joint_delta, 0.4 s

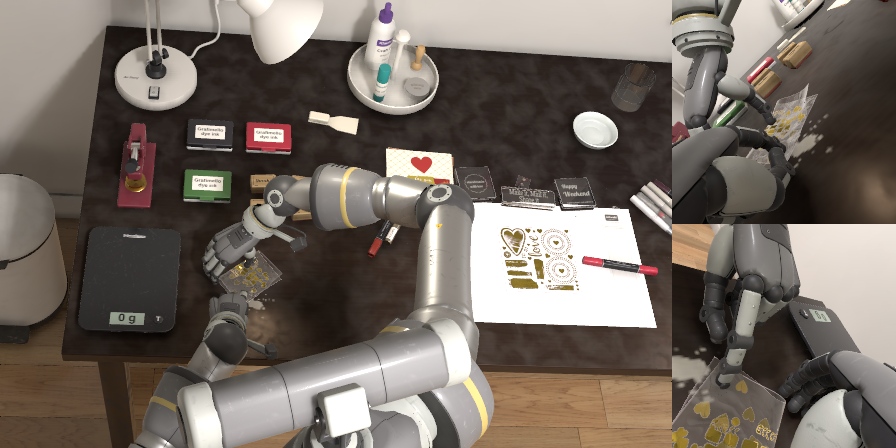R joints 99 59 -103 83 126 -42 -77, 639 -274 772, 6 1 -100, 25 97 2, 54, tips 13 5 104, 18 74 105, 3 69 105, -11 70 102, -23 72 92. L joints 63 3 -73 91 15 -57 33, 560 -211 758, 12 -14 -98, -66 73 -18, 0, tips 27 -66 79, 24 -93 102, 4 -34 54, -8 -32 50, -18 -32 46. Torso joints 168. Camera -20 426 2360, 31 -48 -82, -72 -68 12

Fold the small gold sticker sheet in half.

R488506511495519505491497t499501500i500495500m500499500r500494500l500494500 L501499499498503496498500t500500500i500507502m500500500r500500500l500501501
